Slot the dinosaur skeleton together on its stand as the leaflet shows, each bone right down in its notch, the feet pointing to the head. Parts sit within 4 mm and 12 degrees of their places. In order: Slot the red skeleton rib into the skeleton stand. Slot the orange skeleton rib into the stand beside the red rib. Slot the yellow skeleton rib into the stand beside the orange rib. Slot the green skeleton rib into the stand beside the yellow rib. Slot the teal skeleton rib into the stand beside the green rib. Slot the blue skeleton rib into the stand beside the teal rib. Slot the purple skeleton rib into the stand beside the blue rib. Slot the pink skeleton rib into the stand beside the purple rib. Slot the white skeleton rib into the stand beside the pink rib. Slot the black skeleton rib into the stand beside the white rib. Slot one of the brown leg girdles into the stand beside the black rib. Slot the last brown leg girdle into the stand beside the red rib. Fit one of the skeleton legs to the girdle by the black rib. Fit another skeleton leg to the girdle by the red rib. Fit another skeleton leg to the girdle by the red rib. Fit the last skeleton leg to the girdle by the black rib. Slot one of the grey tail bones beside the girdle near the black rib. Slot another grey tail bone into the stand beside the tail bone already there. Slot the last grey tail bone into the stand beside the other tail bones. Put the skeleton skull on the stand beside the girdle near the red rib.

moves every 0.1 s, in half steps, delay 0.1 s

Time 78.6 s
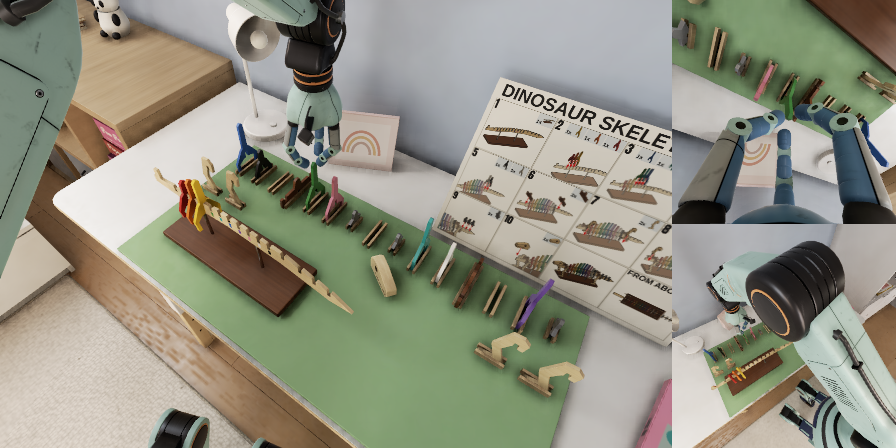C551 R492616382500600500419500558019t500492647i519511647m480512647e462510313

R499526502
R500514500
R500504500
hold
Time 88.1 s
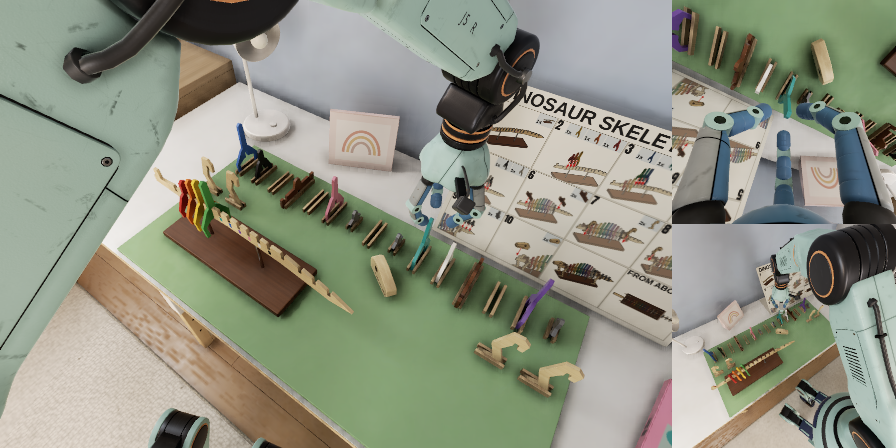C551 R542613347500600500419500558034t500475647i522512647m478512647e484508298

R503530500t500502499i497499499m503499499
R501528498t500504499i495497498m505497498
R500516500t500498501i503501501m497502501
R500506500
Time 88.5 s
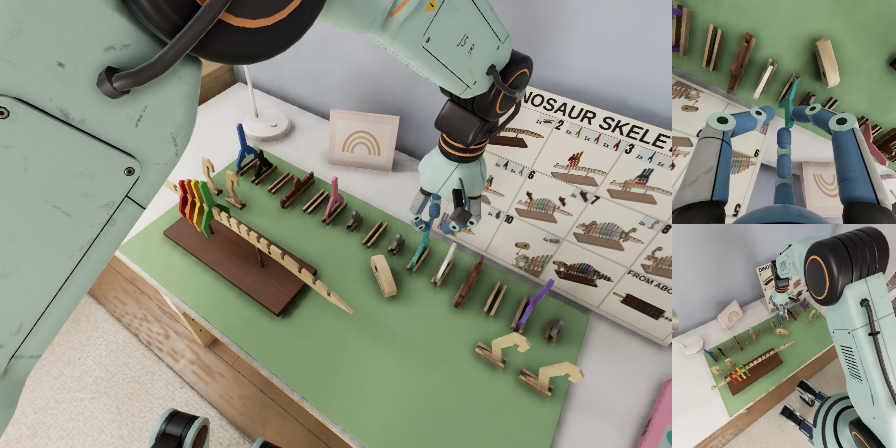C551 R542619347500600500419500558022t500480645i516510645m484509645e486511299

Ri503502502m496502502
hold
Rt500499500i497499500m502498500
Ri497499500m502498500
Ri497498500m503499500
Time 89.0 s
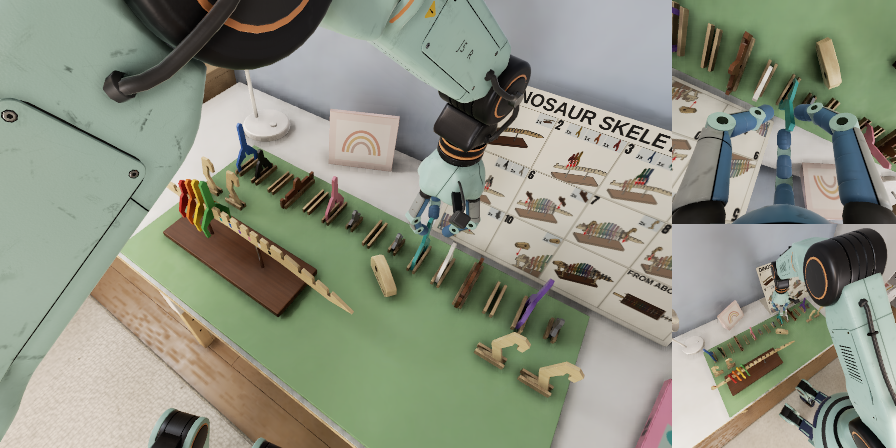C551 R542620347500600500419500558028t500478646i519511647m481511647e486511299

Ri498498500m503499500
Ri498498500
Ri497499500m502498500
Ri497499500m502498500
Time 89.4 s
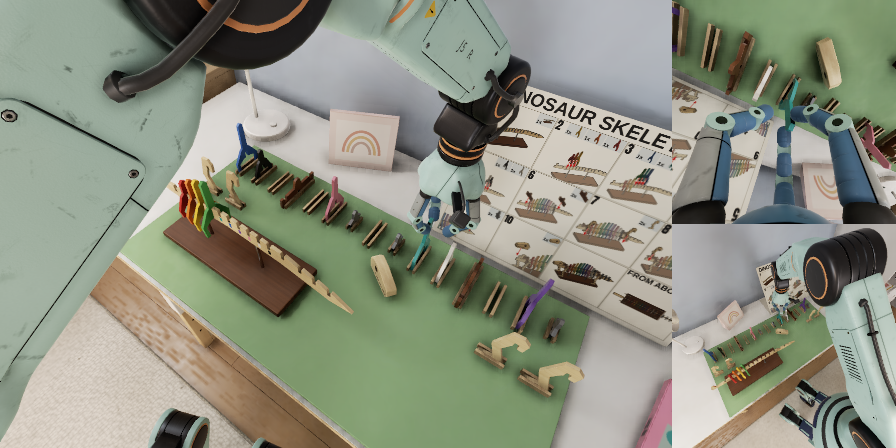C551 R542620347500600500419500558022t500477646i515508647m485509646e486511299

Ri497499500m502498500
Ri497498500m503499500
hold
Rm503500500
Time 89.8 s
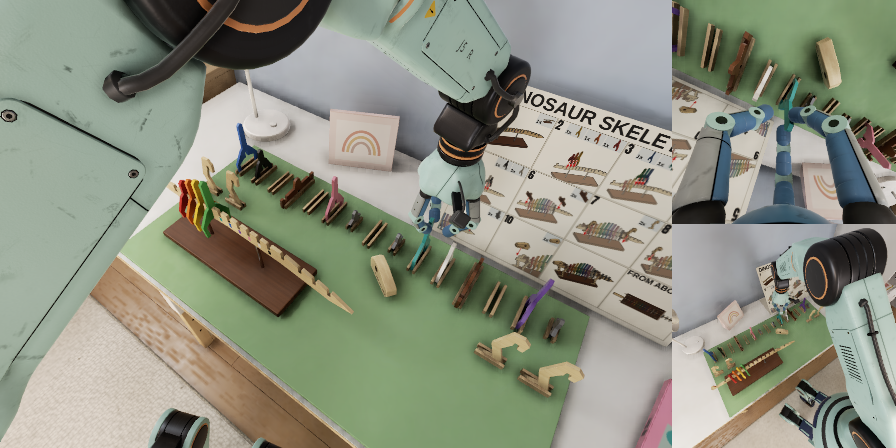C551 R542620347500600500419500558019t500477646i513507647m486507647e486511299

Ri497499500m503500500
Rm504500500
R502498501i496499499
R500488500m504500499
R497476500
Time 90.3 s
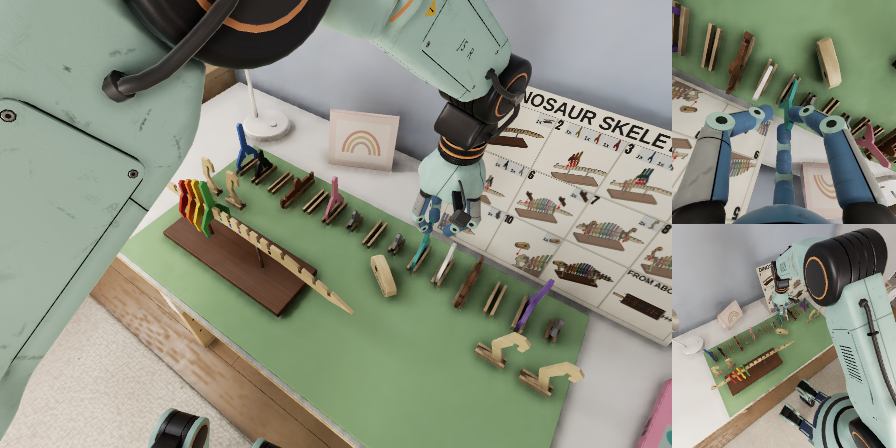C551 R543620347500600500419500558018t500477646i513507648m487507648e486511299

R492458501
R480444503
R450444503
R422452504
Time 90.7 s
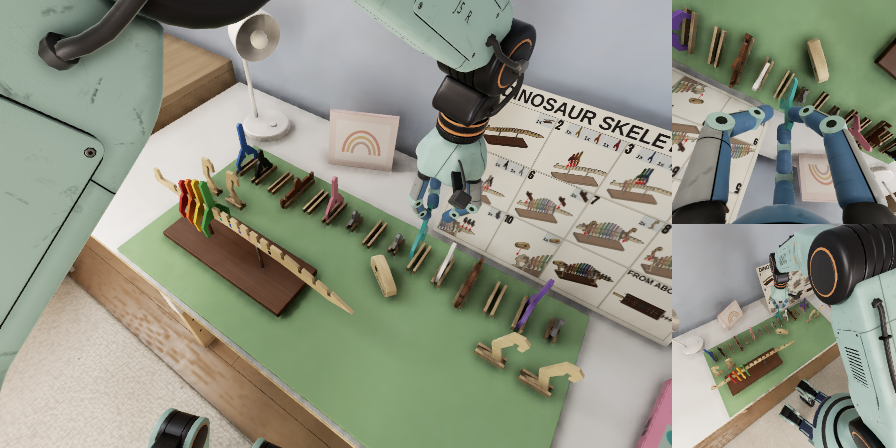C551 R539610347500600500419500558018t500477646i513507648m487507648e483506297

R405460506
R401466506
R399468502
R400468500
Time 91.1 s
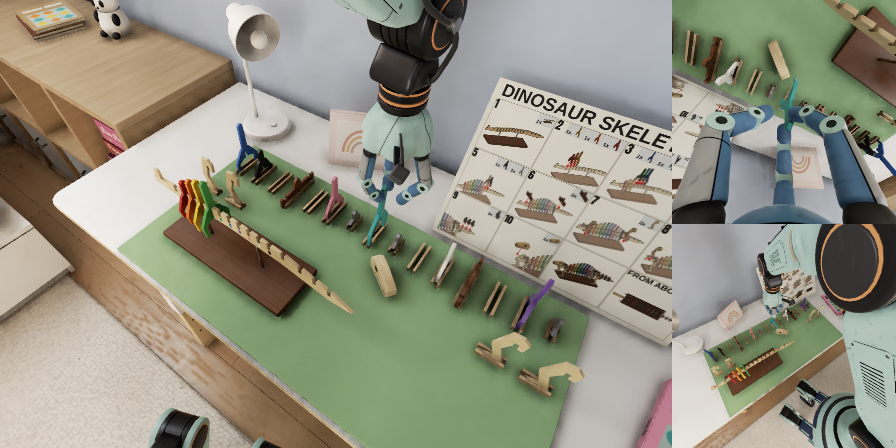C551 R518601348501600500419500558018t500477646i513507648m488507648e470495294

R400470503
R399472504
R396470505
R401470506
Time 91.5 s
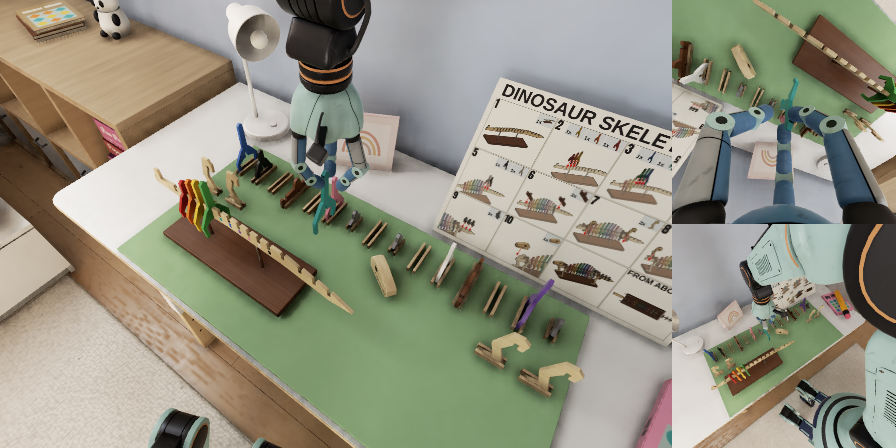C551 R496595349501600500419500558018t500477646i513507648m488507648e457485288

R404472505
R405474504
R404476505
R407484508
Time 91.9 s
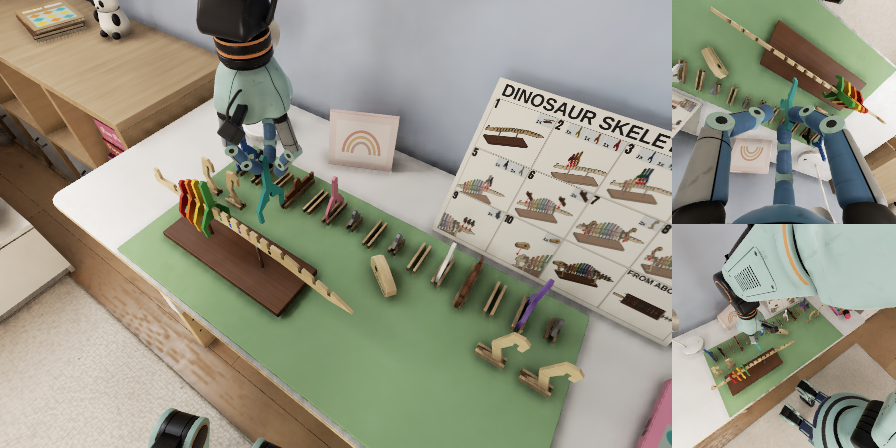C551 R474588350501600500419500558018t500477646i513507648m488507648e447480282

R411502508
R422520507
R445540504502500501500
R469550502
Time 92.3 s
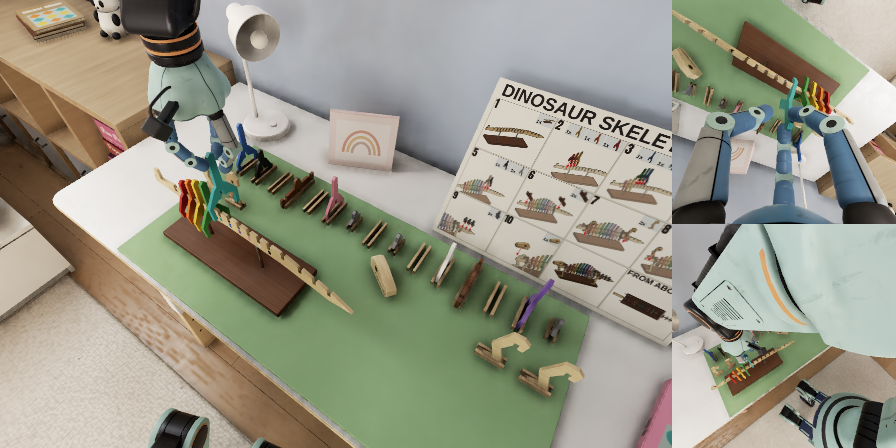C551 R457589351501600500419500558018t500477646i513507648m488507648e442478280

R487538500
R497520500
hold
R500502500
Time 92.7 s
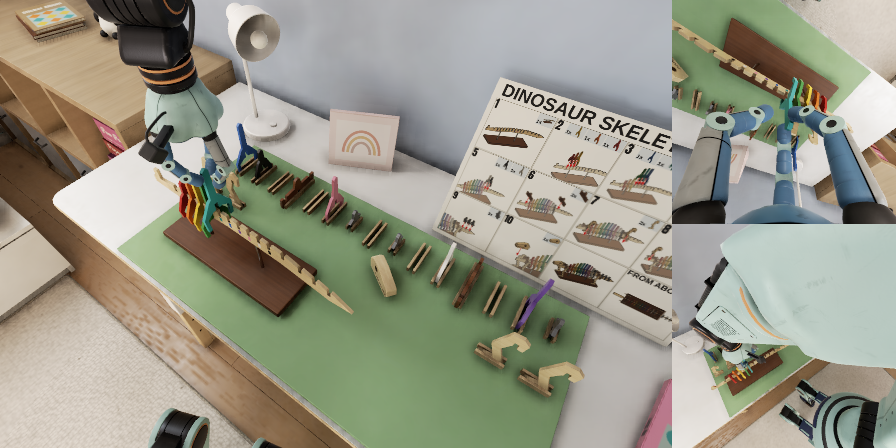C551 R453597351500600501419500558018t500477646i513507648m488507648e442480284

hold
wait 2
R500502500498504499500
R503504500500506497500
R503504500500506497500
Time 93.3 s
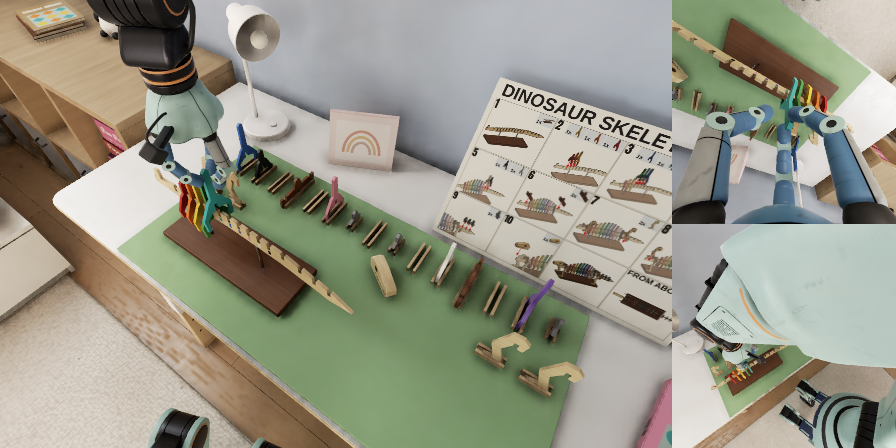C551 R453598351500600500419500559018t500477646i513507648m488507648e442480284

R503504500500504497500
R500510500
R500518500
R503522500
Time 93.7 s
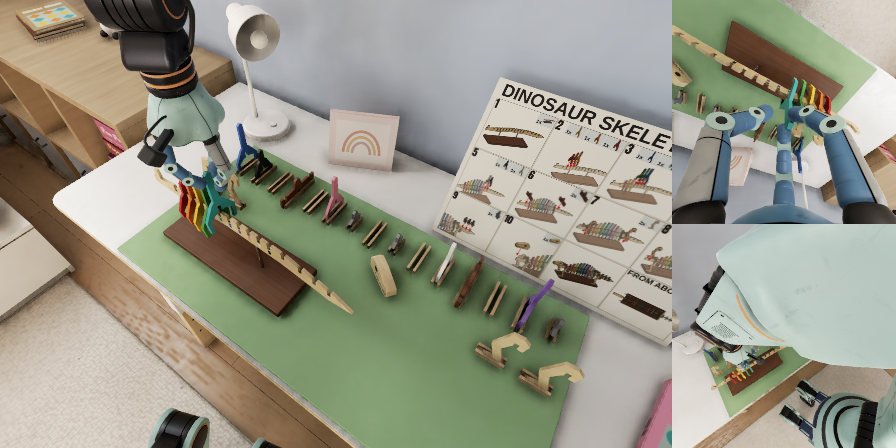C551 R454599351502600500421502562018t500477646i513507648m488507648e442481285

R503520500
R501520498
R500518500
R500514500
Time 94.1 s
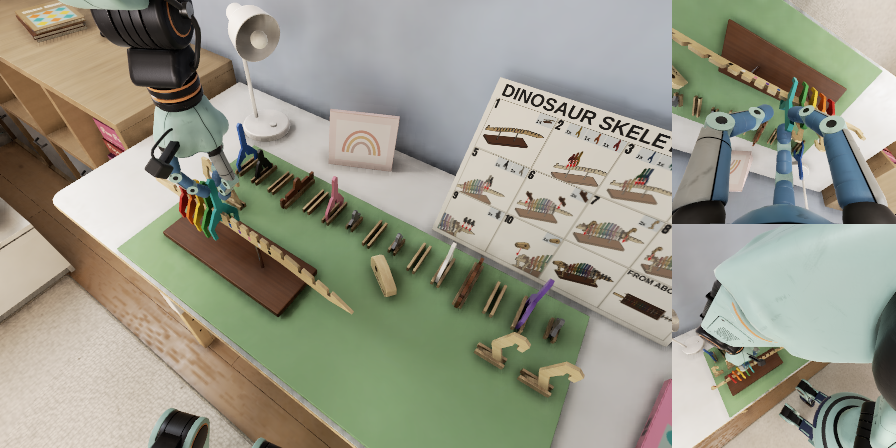C551 R454604351502600500421502562018t500477646i513506648m488507648e443482288

R500508500
R500504500
hold
R500502500
hold
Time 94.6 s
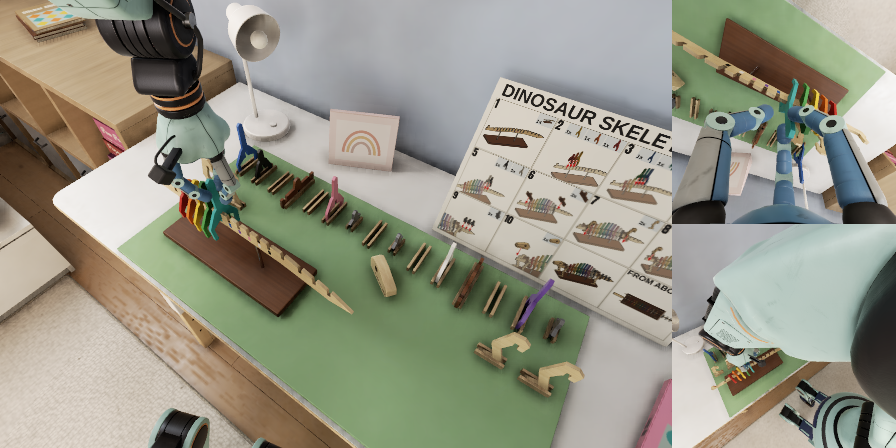C551 R454605351502600500421502562018t500477646i513506648m488507648e443483289

R500500500
R500486500
R500472500
R500474500
R500484500
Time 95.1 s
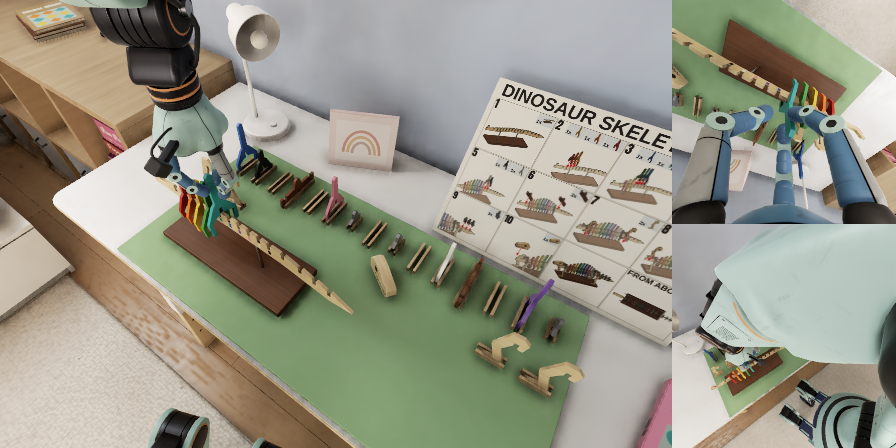C551 R454603351502600500421502562018t500477646i513506648m487507648e443482287

R499492502
hold
hold
hold
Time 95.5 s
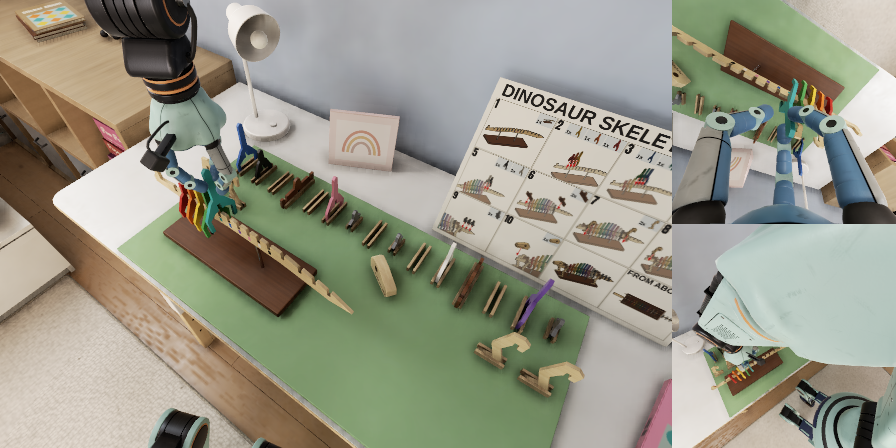C551 R454600351502600500421502562018t500477646i513506648m487507648e442481286

hold
R501504498500502503500
R503508500504502505500
R502514501
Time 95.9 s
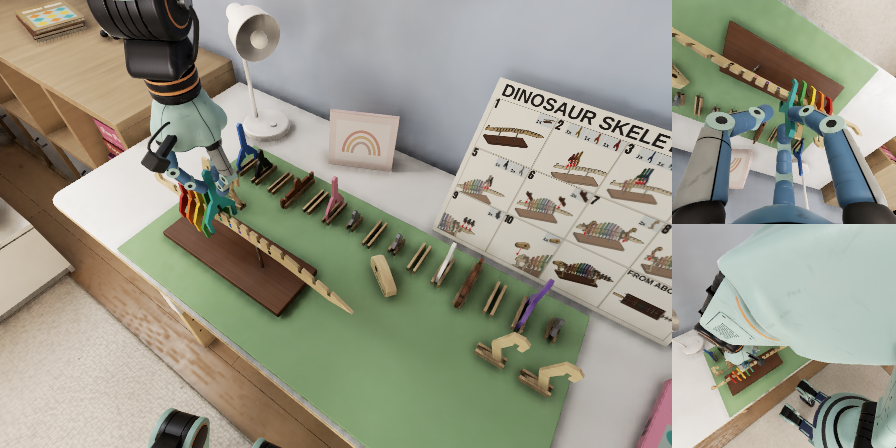C551 R454601351501600501422500562018t500477646i513506648m487507648e443481286

R500520500
R498524499
R500522500
R500518500
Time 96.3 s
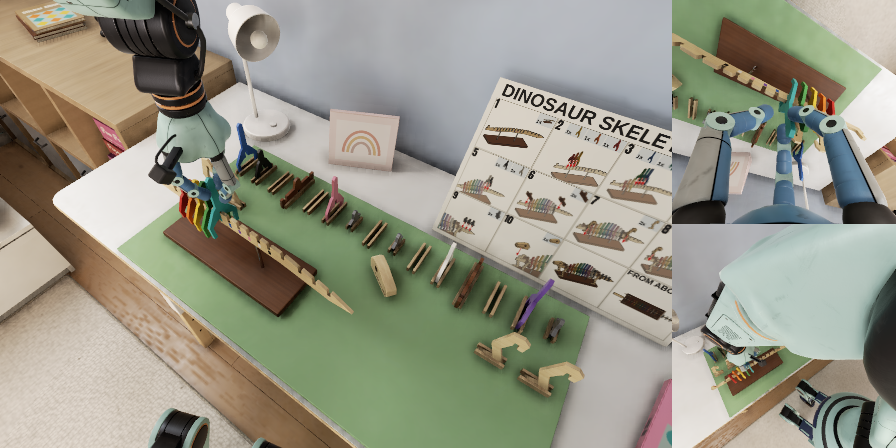C551 R454605351500600502422499562018t500477646i513506648m487507648e443482288

R500516500
R500512500
R503508500
hold
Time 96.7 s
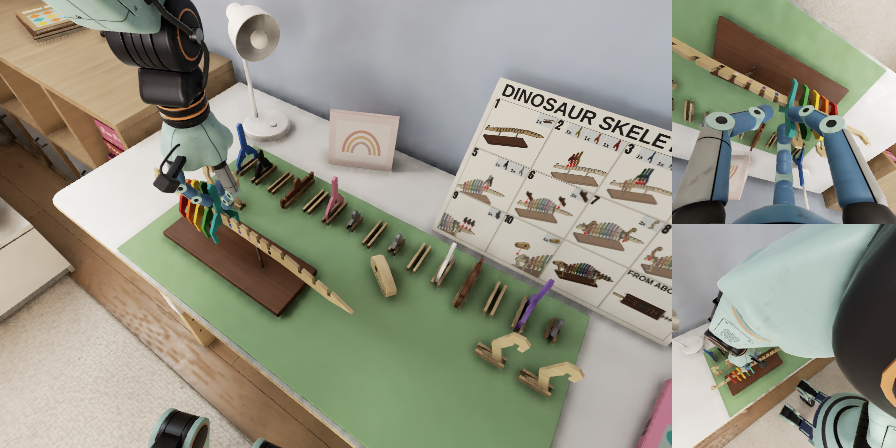C551 R454608351500600502422499562018t500477646i513506648m487507648e444484290

R500502500
hold
hold
Ri497500499m503500499
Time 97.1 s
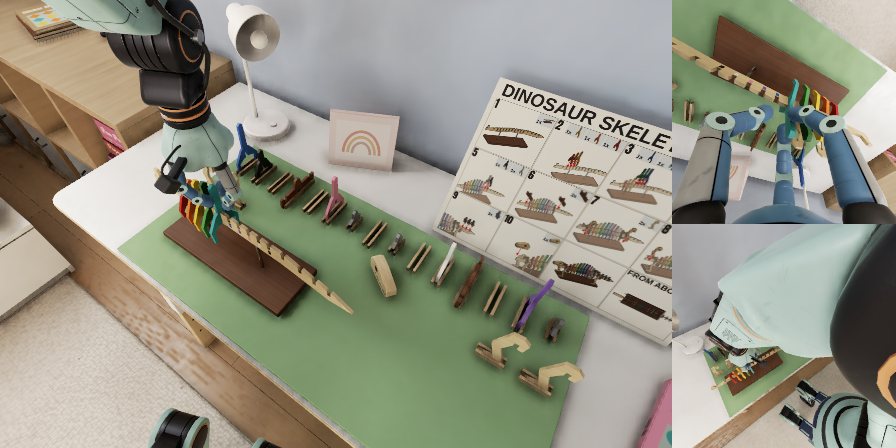C551 R454609351500600502422499562018t500477646i513506648m487507648e444484290

Ri499500500m501500500
Rt500499500i501501500m499501500
Rt500496500i503502500m497502500
Rt500494500i504503500m496503500
Rt500496500i509506499m491505499
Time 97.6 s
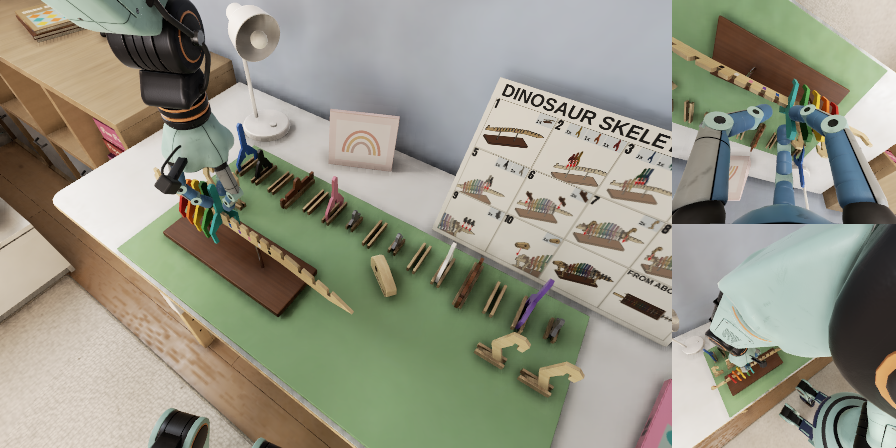C551 R454609351500600502422499562023t500475646i515507648m485509648e444484290

Rt500501500i507505499m493504499
Rt500503500
R500496500i501501499m499500499
R500482500
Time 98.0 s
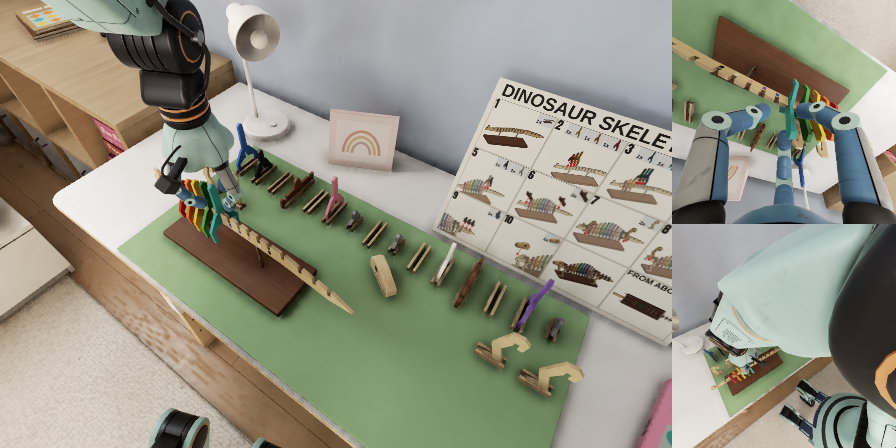C551 R454609351500600502422499562034t500474646i522512647m479513647e444484290

R500462503
R501444518
R501438538
R498464569499498502500
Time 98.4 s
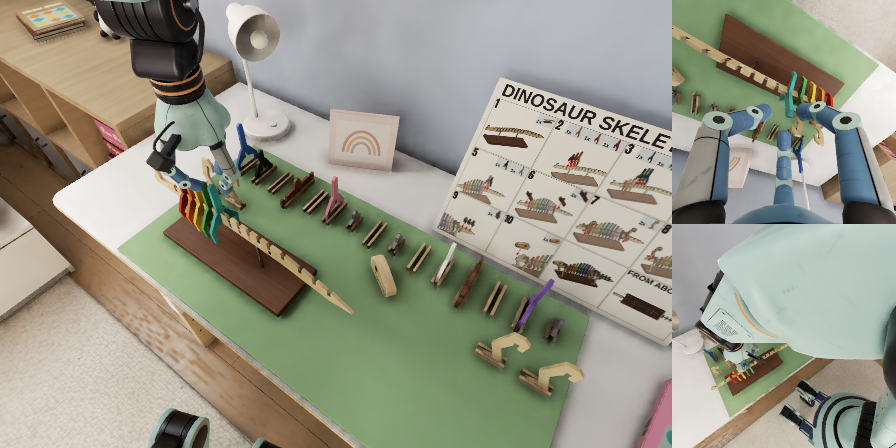C551 R454599354500600502422499562033t500475646i521512646m479512646e443482287

R499498594
R499522607498496499500
R498530606
R496532605500498500500
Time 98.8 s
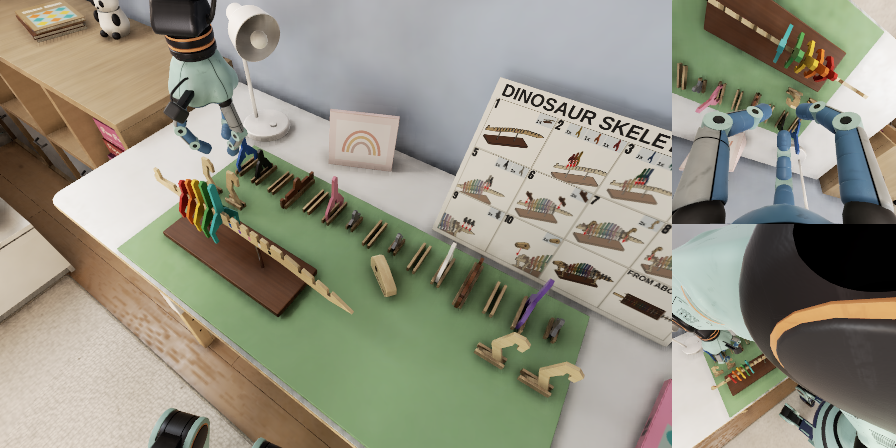C551 R454598371500600501421500561033t500475646i521512646m479512646e444489298

R496532605502498501500
R494534605502496501500
R490534603
R493534592501498498500
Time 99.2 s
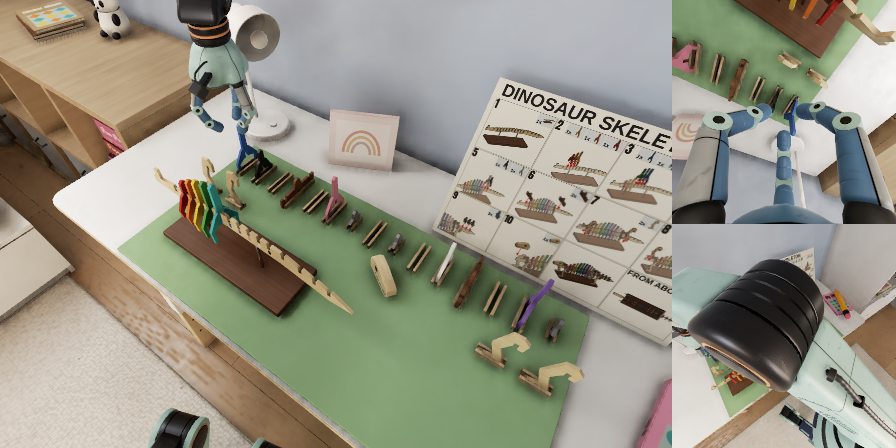C551 R453606397499600499419500559033t500475646i521512646m479512646e444506316

R496532575
R498530546
R501524516
R502512501
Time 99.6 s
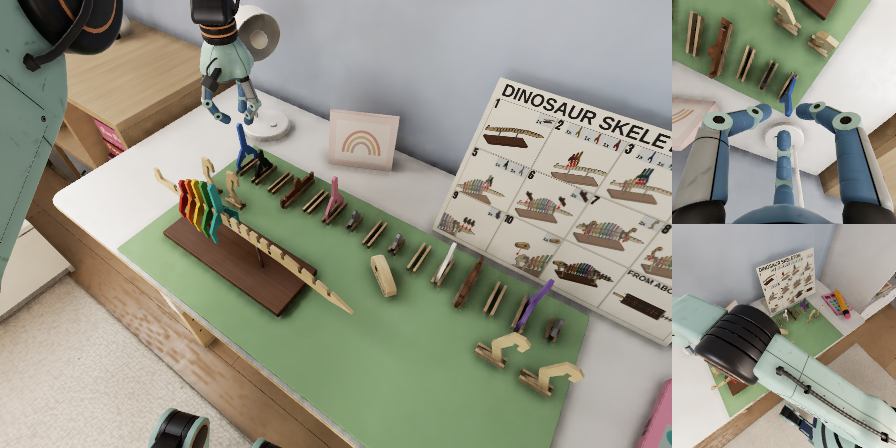C551 R452612411500600499419500558033t500475646i521512646m479512646e444525327

R500504500
hold
R500502500
hold
hold
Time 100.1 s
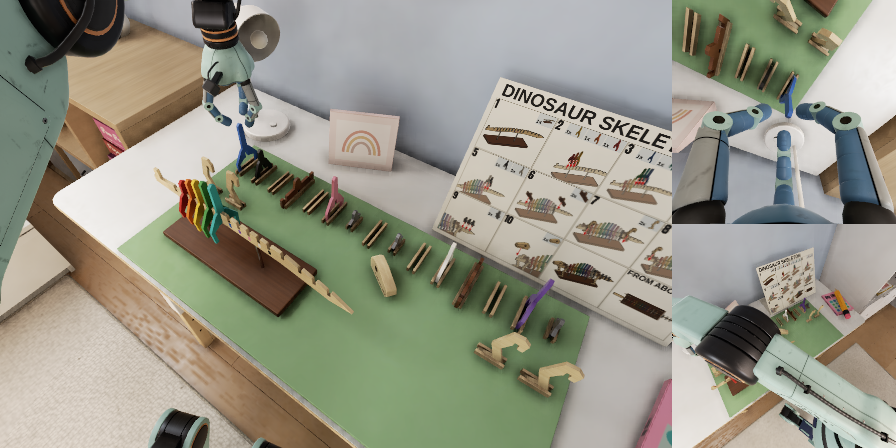C551 R453613411500600500419500558033t500475646i521512646m479512646e444526328

hold
R499514502t500501500i498499500m502499500
R497526500500498500500t500505499i494497498m506496498
R498532499t500501500i499499500m502499500
R500528500t500504499i495497498m505497498
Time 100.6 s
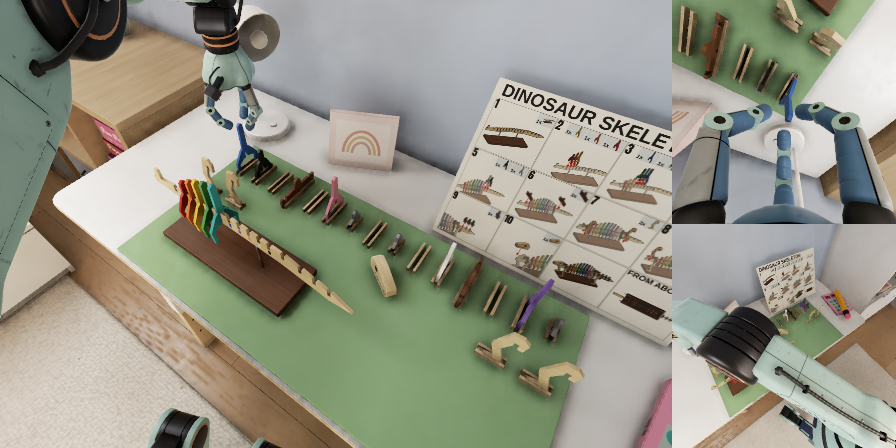C551 R452616411500600500419500558029t500477646i519511646m481511646e444527328

R500516500t500501500i500500501m501500500
Rt500504499i496498499m504498499
Rt500499501i502502502m497502502
R500500500t500498501
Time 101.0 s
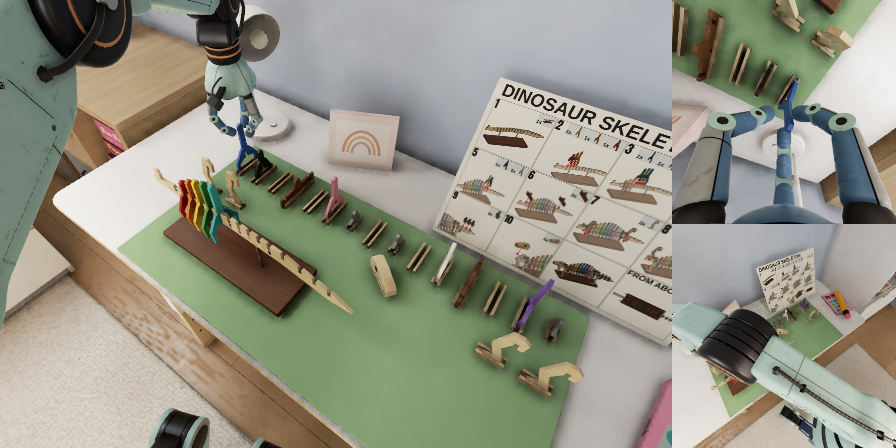C551 R452620411500600500418500558022t500480645i517509645m484509645e444529329

Rt500497501i497499500m503498500
Ri498498500m503498500
Ri498498500
Ri498498500m503499500
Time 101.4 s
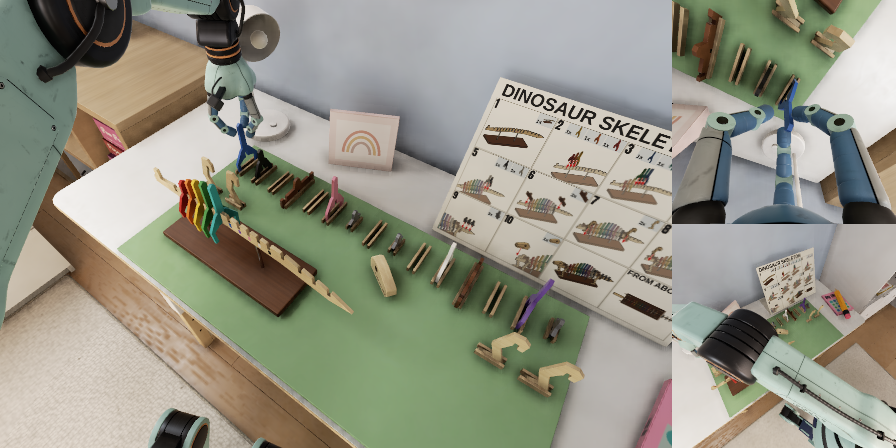C551 R452620411500600500418500558022t500478646i515509646m485509646e444529329

Ri497499500m503499500
Ri497499500m503499500
Ri497499500m502498500
Rm502498500
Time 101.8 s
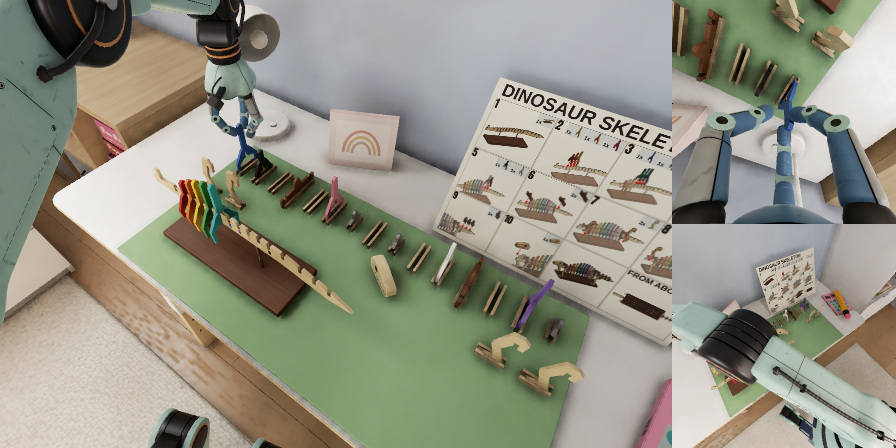C551 R452620411500600500418500558019t500478646i514508647m487508646e444529329

Ri497499500
Rm503499500
Ri497499500m504500500
Ri496499499
Ri496499499
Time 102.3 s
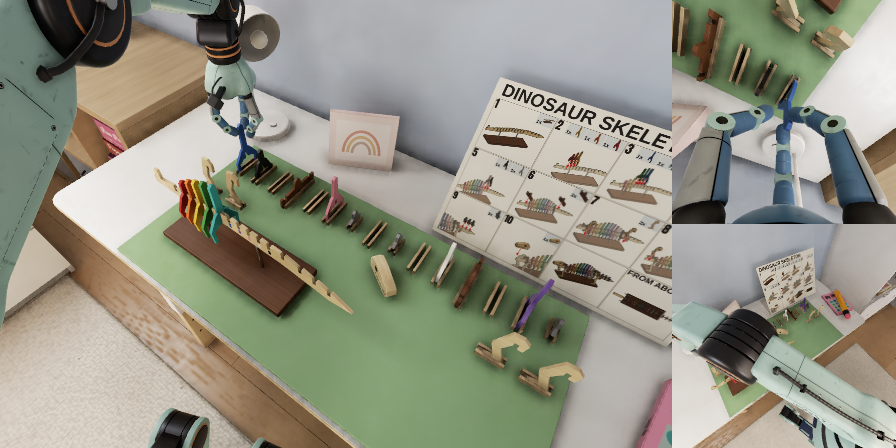C551 R452620411500600500418500558018t500478646i513507648m487506648e444529329

R500500500
R500490500
R500474500
R502450497
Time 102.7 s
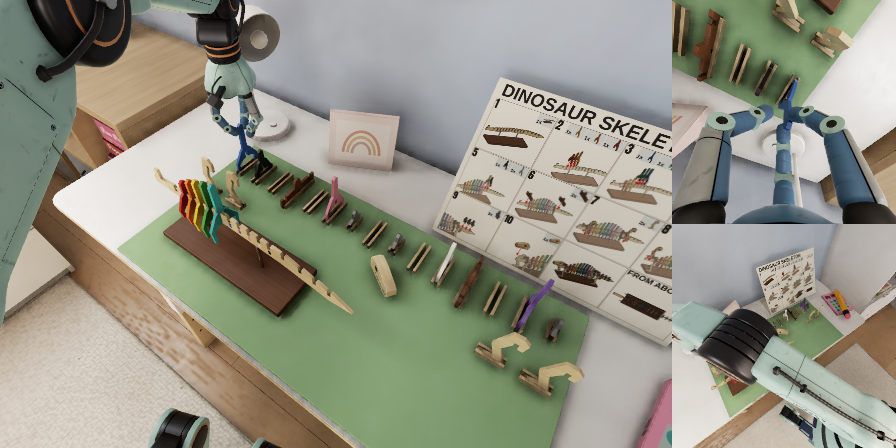C551 R452620411500600500418500558018t500478646i512507648m487507648e444528329

R504432491
R509418472
R516416449
R524426428
